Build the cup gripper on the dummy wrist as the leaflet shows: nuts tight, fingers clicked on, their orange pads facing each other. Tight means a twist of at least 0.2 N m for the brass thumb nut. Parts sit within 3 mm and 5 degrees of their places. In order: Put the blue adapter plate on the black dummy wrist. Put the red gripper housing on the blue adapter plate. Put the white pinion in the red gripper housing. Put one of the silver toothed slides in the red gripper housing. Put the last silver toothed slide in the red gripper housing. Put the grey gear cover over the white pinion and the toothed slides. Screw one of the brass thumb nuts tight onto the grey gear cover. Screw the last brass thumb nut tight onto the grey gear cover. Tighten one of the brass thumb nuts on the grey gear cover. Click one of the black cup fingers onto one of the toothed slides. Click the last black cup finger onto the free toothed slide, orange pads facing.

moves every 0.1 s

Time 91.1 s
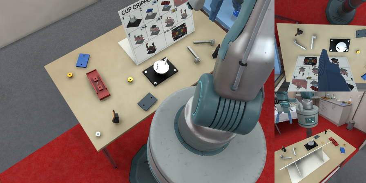C564 R576658407500600500406500465090e562524343

R499499498
B495501500
B482504500
R500498497 B467508500
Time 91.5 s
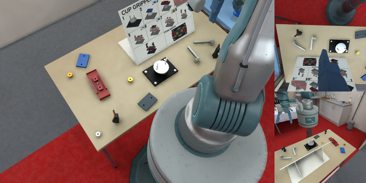C564 R576659403500600499406500465090e562524341

B457511501
B459511501
B470508500
B486503500
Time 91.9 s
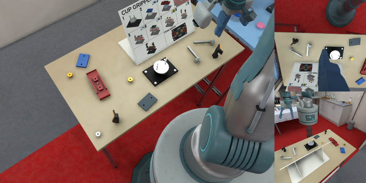C564 R578657386500600501406500465090e563524325

hold
hold
hold
hold
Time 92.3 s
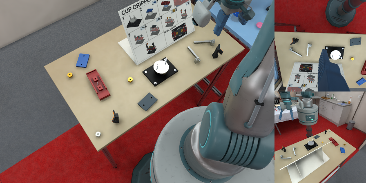C564 R578659389500600500407500465090e564524325

hold
hold
hold
hold
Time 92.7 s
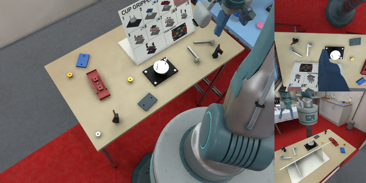C564 R578658388500600500406500465090e564524324

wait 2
R499500498
R499504499e500507502
R499510499e500513501
R500516498e500519501
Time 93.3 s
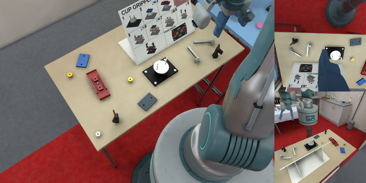C564 R578660388500600500406500465090e564526325

R500520498e500522502
R500525498e501524504
R499526499e501525505
R499523499e500524503
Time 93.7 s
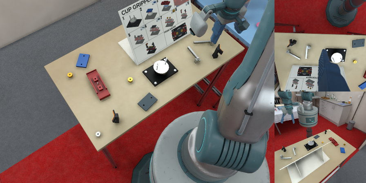C564 R578670388500600500406500465090e564535326

R499522499e500524502
R499522498e500524501
R499522498e500524502
R499520498e500523501
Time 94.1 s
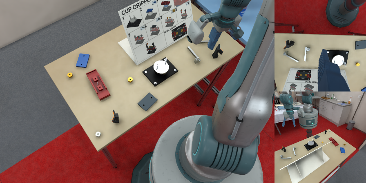C564 R578679388500600500406500465090e564544326

R500521499e500523501
R500522498e500524502
R500521499e500523501
R499520499e500523501
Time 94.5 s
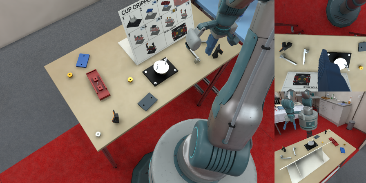C564 R578689388500600500406500465090e564553326

R499520499e500523500
R499522498e500524501
R499522498e500524501
R500522498e500524502
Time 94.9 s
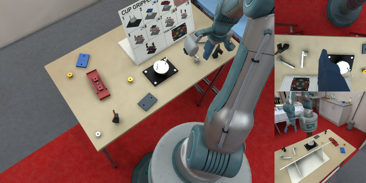C564 R578698388500600500406500465090e564563326

R500520499e500523501
R500521499e500523501
R499521499e500524501
R499522498e500524501
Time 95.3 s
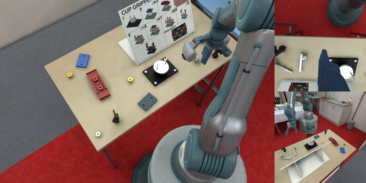C564 R578707388500600500406500465090e564572326

R499519499e499522499
R499514499e499520497
R499508499e499513498
hold
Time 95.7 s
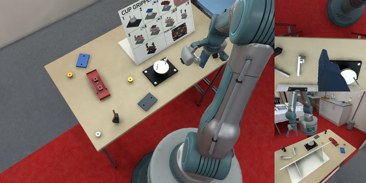C564 R578713388500600500406500465090e564579324

hold
hold
hold
hold
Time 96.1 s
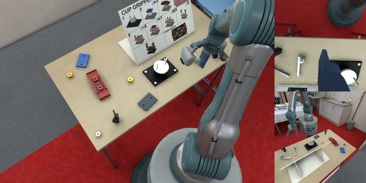C564 R578714388500600500406500465090e564579324

R494497500
R485495503500501500476
R469491506
R455488508500502500500
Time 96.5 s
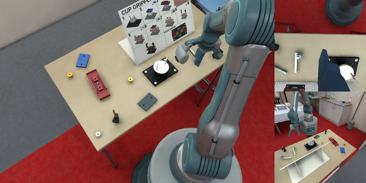C564 R570712390500600500406500466083e561579324

R443486510500503501500
R435487511500504502500
R431491511500505502500
R429496510500505502500
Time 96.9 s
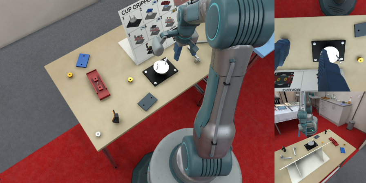C564 R545707395500600499404500472066e551578324

R429501510500506502500
R429504511500507503500
R429508511500508503500
R430511511500508503500
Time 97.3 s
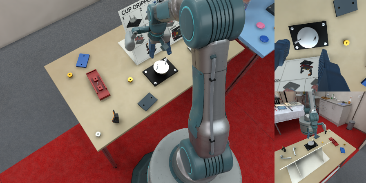C564 R516710399498600499402498481066e539582329

R430516512500509504500
R430520513500510504500
R430524514500509504500
R430526513501509503500
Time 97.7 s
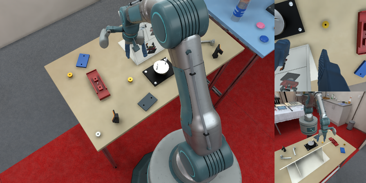C564 R488718405494600499400494494066e525592337

R429526512501508503500
R427524511501507503500
R428523512501506503500
R430522514501506503500
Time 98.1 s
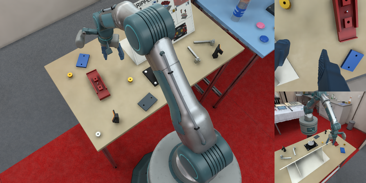C564 R460728410492600500400492504066e509606344

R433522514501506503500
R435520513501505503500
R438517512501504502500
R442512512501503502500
